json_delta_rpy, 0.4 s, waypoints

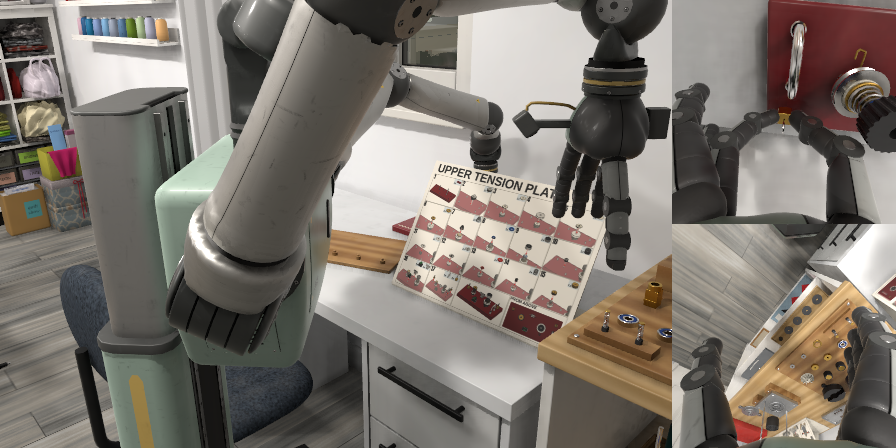R 467 -131 376, 0 0 -100, 0 100 0, 126, tips 0 -75 145, 23 74 147, 0 74 147, -23 74 147. L 461 710 48, 6 -2 -100, -75 66 -6, 8, tips 0 14 144, 23 -79 145, 0 -12 146, -23 -78 145. Base. Camera 260 -788 629, -12 93 -35, 99 11 -4

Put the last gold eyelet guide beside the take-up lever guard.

{"right": {"position": {"x": 0.3, "y": 0.0, "z": -0.2}, "rotation": {"roll": 0.0, "pitch": -0.1, "yaw": 0.0}}, "left": {"position": {"x": -0.3, "y": -0.1, "z": -5.6}, "rotation": {"roll": -0.2, "pitch": 0.2, "yaw": -0.2}, "grip": 0.00, "thumb": {"thumb_x": 0.0, "thumb_y": -11.1, "thumb_z": -4.5}, "index": {"index_x": 0.0, "index_y": 0.3, "index_z": 0.2}, "middle": {"middle_x": 0.0, "middle_y": 17.6, "middle_z": -7.9}, "ring": {"ring_x": 0.0, "ring_y": -0.5, "ring_z": -0.1}}}
